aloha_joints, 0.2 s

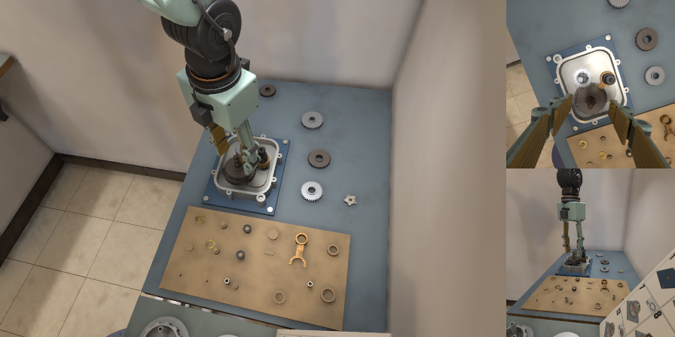R joints 29 36 119 1 25 -2, 607 -315 115, 0 0 -100, -46 -89 0, 74. Torso joints 155. Camera 213 -510 733, 50 20 -84, 23 -97 -10
[0.501, 0.629, 2.081, 0.010, 0.428, -0.036, 0.42, 0.155]

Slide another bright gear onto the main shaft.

[0.503, 0.603, 2.071, 0.009, 0.469, -0.037, 0.42, 0.155]
